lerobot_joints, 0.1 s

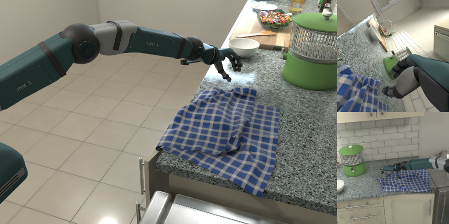R joints 38 61 49 6 -21, 736 -523 1022, 24 -46 -86, 86 -30 40, 37, tips 15 21 124, 21 73 125, 4 73 125. Torso joints 631. Camera -310 -640 1523, 79 27 -55, 33 -94 1
{"j1.pos": 37.9, "j2.pos": 61.3, "j3.pos": 48.5, "j4.pos": 6.3, "j5.pos": -21.2, "grip.pos": 38, "thumb_x.pos": 15.3, "thumb_y.pos": 20.9, "thumb_z.pos": 124.2, "index_x.pos": 21.2, "index_y.pos": 72.7, "index_z.pos": 125.4, "middle_x.pos": 3.9, "middle_y.pos": 72.6, "middle_z.pos": 125.1, "t1.pos": 630.7}

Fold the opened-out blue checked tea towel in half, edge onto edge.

{"j1.pos": 37.7, "j2.pos": 51.4, "j3.pos": 60.4, "j4.pos": 12.4, "j5.pos": -17.5, "grip.pos": 38, "thumb_x.pos": 15.2, "thumb_y.pos": 20.8, "thumb_z.pos": 124.1, "index_x.pos": 21.2, "index_y.pos": 72.9, "index_z.pos": 125.3, "middle_x.pos": 3.9, "middle_y.pos": 73.4, "middle_z.pos": 125.2, "t1.pos": 630.6}
